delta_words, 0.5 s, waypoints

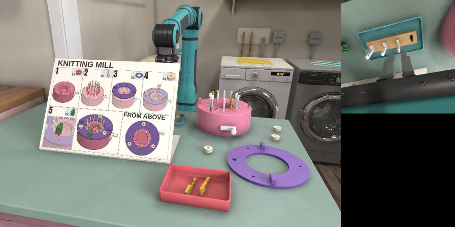R -18 289 978, 0 100 0, 98 0 -21, 14. Camera 399, 0 35 94, 100 -1 0

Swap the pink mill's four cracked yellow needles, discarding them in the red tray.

R down 32 near 1
